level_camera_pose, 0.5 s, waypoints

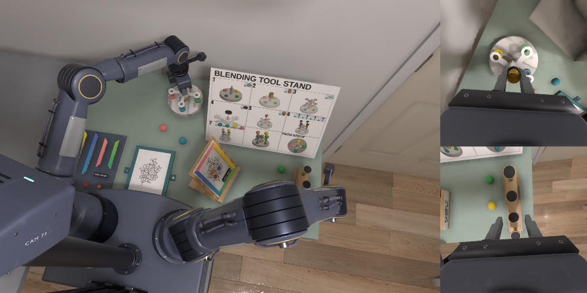R 288 969 211, 5 97 25, 98 0 -17, 48. L -136 1008 637, 0 100 0, 36 0 -93, 26. Base. Camera 1105, 0 93 37, 100 0 0
R572742303505597525598500483048 L466752409500600500536500407026 B500500500

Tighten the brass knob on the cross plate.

L466752409500600500527500404018
